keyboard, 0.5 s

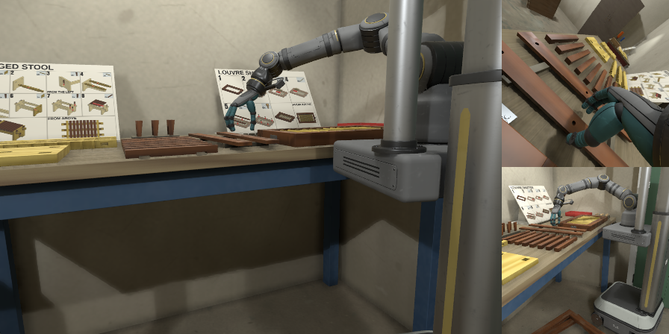R -27 47 1009, 0 100 0, -92 0 -39, 50, tips 13 8 105, 18 71 105, 4 70 106. Base. Camera 893, 0 17 99, 100 2 0

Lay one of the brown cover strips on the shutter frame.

> a1 f13
